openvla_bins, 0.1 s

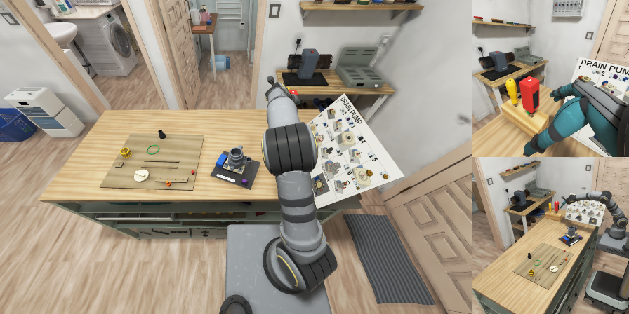R 217 -241 744, -12 -4 99, 98 -14 11, 81, tips 13 -11 103, 20 89 104, 5 90 105. Base. Head 0 53. Camera 675, 0 -60 -80

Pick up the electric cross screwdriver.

128 128 128 128 128 128 255 128 128 128 128 128 128 128 128 128 132 117 128 128 128
